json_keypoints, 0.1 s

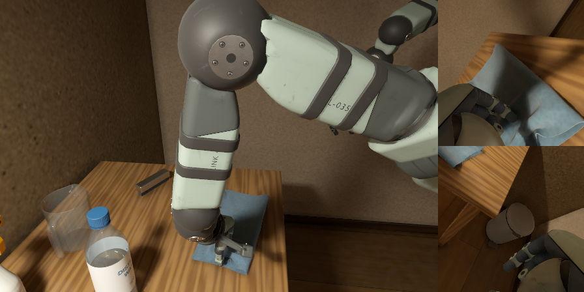R 379 -97 147, -23 -12 -97, 87 41 -26, 16, tips 12 19 104, 12 59 105, 5 37 63, -8 34 55. L 336 357 14, 2 -4 -100, -58 81 -4, 24, tips 13 -14 104, 13 -64 105, 5 -36 63, -9 -34 56. Camera -45 641 504, 72 -52 -45, -60 -80 -2
{"right": {"points": [407.4, -83.6, 262.5, 363.6, -104.9, 151.4, 395.0, -90.0, 142.0], "thumb": [12.3, 19.1, 104.0], "index": [12.4, 58.9, 105.2], "middle": [5.4, 36.6, 62.7], "ring": [-8.4, 33.6, 55.4]}, "left": {"points": [334.3, 361.6, 133.5, 323.6, 374.8, 12.7, 349.1, 339.1, 14.5], "thumb": [12.6, -13.7, 104.3], "index": [12.6, -64.4, 105.5], "middle": [5.2, -36.2, 62.5], "ring": [-8.5, -33.7, 55.9]}}

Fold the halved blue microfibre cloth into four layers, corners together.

{"right": {"points": [407.6, -83.4, 262.4, 363.9, -104.5, 151.2, 395.0, -89.8, 141.9], "thumb": [12.4, 19.0, 104.0], "index": [12.2, 59.0, 105.1], "middle": [5.4, 36.5, 62.2], "ring": [-8.4, 33.7, 55.2]}, "left": {"points": [333.7, 361.4, 130.8, 322.9, 374.3, 10.0, 348.3, 338.9, 11.8], "thumb": [12.8, -14.1, 104.4], "index": [12.6, -64.1, 105.4], "middle": [5.2, -36.2, 62.9], "ring": [-8.5, -33.7, 56.2]}}
